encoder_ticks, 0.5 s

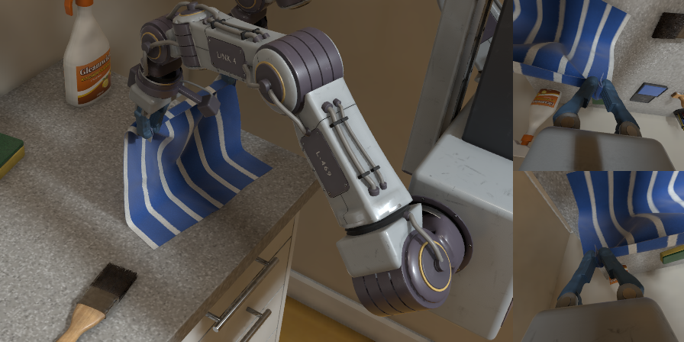R joints 140 -2 24 82 27 -46 2, 494 -130 1101, 20 -2 -98, 10 100 0, 2. L joints 136 -12 17 70 11 -53 5, 515 76 1102, 20 -2 -98, 10 100 0, 3. Torso joints 530. Base. Camera -118 914 1905, 35 -68 -64, -85 -52 9
3645,2028,2316,2977,2353,1519,2072,2,3597,1917,2245,2846,2174,1442,2102,3,530,0,0,2048

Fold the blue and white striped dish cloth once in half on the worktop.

3425,1989,2257,2788,2312,1576,2054,4,3341,1874,2170,2593,2166,1463,2086,6,531,0,0,2048
